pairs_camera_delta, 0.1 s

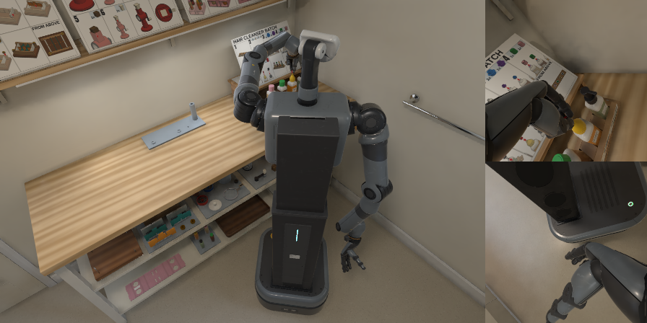R 555 533 1437, 29 91 -29, -42 39 82, 96, tips 17 -13 122, 29 106 123, 6 107 125, -18 107 121. L 300 -540 1694, 8 70 71, -1 71 -70, 1, tips 17 -37 123, 24 -52 124, 6 -57 124, -13 -42 58. Base. Camera 1896, -8 -71 -70

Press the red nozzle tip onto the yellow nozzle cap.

R: position x=+0 y=+0 z=+0 thumb thumb_x=+0 thumb_y=+0 thumb_z=+0 | L: position x=-1 y=+4 z=+2 rotation rx=+0.6 ry=+0.4 rz=-0.5 grip=-1 thumb thumb_x=-1 thumb_y=-4 thumb_z=-1 index index_x=+0 index_y=+1 index_z=+0 middle middle_x=+0 middle_y=+4 middle_z=-2 ring ring_x=+0 ring_y=+0 ring_z=+0 | base forward=+0 left=+0 turn_left=+0.0
